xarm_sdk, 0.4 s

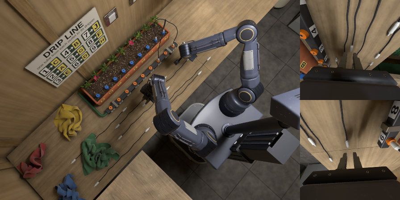R 479 -205 68, 1 -44 -90, 100 -1 1, 19. L 474 226 62, 2 44 -90, -100 -5 -4, 19. Base. Camera 275 393 1307, 14 -15 -98, -72 -69 0
right.set_servo_cartesian([478.7, -205.2, 67.8, 179.2, 25.9, 89.3])
right.set_gripper_position(144)
left.set_servo_cartesian([474.0, 225.5, 61.6, -177.4, 26.2, -86.2])
left.set_gripper_position(144)
base.move(0.0, 0.0, 0.0)

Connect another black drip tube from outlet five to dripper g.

right.set_servo_cartesian([471.2, -196.1, 58.0, 179.7, 29.7, 90.0])
left.set_servo_cartesian([470.5, 238.7, 55.5, -179.6, 29.9, -89.2])
